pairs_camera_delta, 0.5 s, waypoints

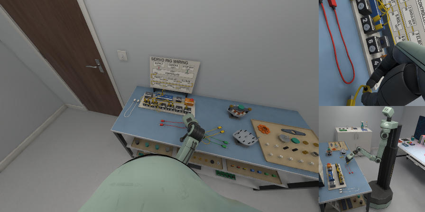R 234 142 815, 43 39 82, -33 -78 54, 3, tips 20 39 148, 22 70 150, 8 54 76, -14 52 67. Base. Head -8 50. Camera 777, 0 -65 -76

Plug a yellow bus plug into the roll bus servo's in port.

position x=-86 y=-13 z=-7 rotation rx=-5.3 ry=+0.6 rz=+31.1 grip=-3 thumb thumb_x=+2 thumb_y=+19 thumb_z=-6 index index_x=+4 index_y=-20 index_z=-8 middle middle_x=+0 middle_y=+0 middle_z=+1 ring ring_x=+0 ring_y=-1 ring_z=+1 | base forward=+0 left=+0 turn_left=+0.0 | head pan=+0.1 tilt=+0.0
